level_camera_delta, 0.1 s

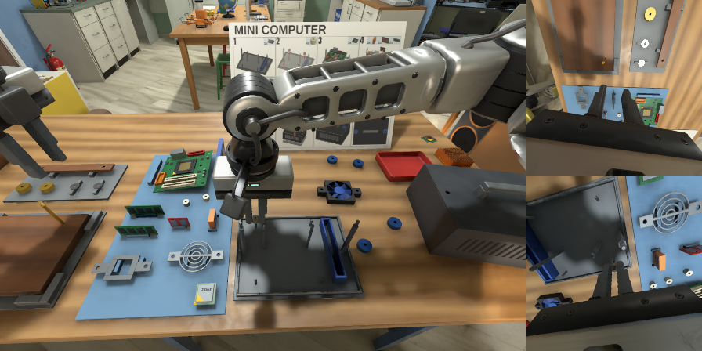R -14 331 234, 0 100 0, -100 0 -2, 11. L -334 225 258, 0 100 0, 16 0 99, 28. Base. Head -6 45. Camera 371, 0 70 71, 100 0 0

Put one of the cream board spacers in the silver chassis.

R500504501500500500489
